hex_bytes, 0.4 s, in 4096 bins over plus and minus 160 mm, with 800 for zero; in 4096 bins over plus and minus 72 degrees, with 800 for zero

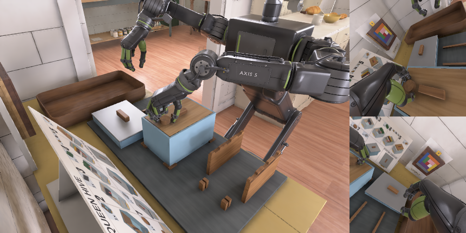R -145 320 790, 0 100 0, -75 0 -66, 25, tips 15 27 125, 24 66 126, 6 67 125, -10 40 66, -21 39 59. L -29 402 565, -3 100 2, 99 3 -15, 35, tips 15 -22 124, 24 -73 125, 6 -72 125, -10 -43 56, -22 -42 51. Base. Camera 549, 0 57 82, 100 0 0

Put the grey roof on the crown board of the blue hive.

800800800800800800A9A8017D28008008348008008217FF8008008008008008007E88616CF7FC7FE79C9B5800800800800800800800800800800800800800800800800800800
